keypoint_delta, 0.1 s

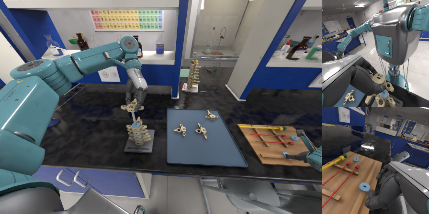R 596 472 218, 6 90 44, 99 0 -14, 23, tips 17 21 106, 17 74 108, 6 44 75. L -109 261 322, -29 89 -35, -77 0 64, 19, tips 15 -23 125, 16 -70 125, 6 -45 63. Base. Head 23 40. Camera 526, 0 64 77, 100 0 0

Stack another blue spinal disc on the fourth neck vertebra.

R501503504496500501504500499i500500501m500500500 L500510500512500490488500510t501488498i501510498m500500500
